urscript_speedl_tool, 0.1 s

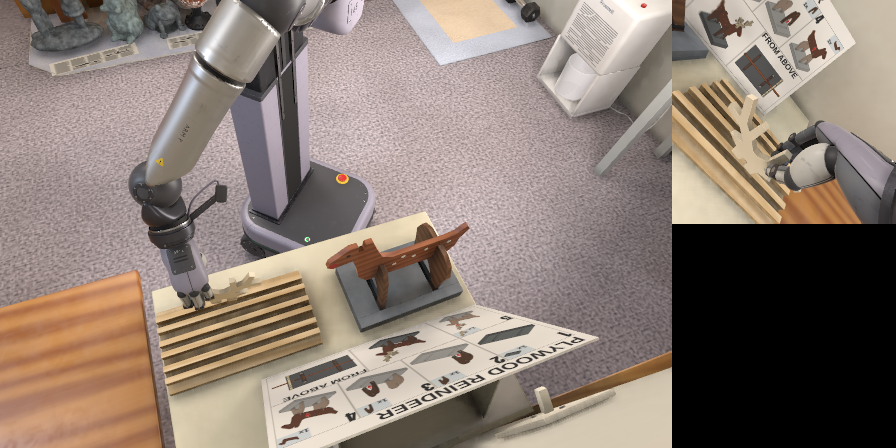R -188 685 280, 0 100 0, 34 0 -94, 5, tips 13 29 105, 18 47 106, 3 46 105, -11 44 102. Base. Camera 794, 3 85 52, 100 -4 0

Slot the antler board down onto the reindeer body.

speedl(in_tool([0.015, 0.004, -0.031, 0.00, 0.00, -0.13]), a=5)
rq_move(255)
set_thumb([0.000, 0.000, 0.000])
set_index([0.000, 0.000, 0.000])
set_middle([0.000, 0.000, 0.000])
set_ring([0.000, 0.000, 0.000])
set_base([0.000, 0.000, 0.00])
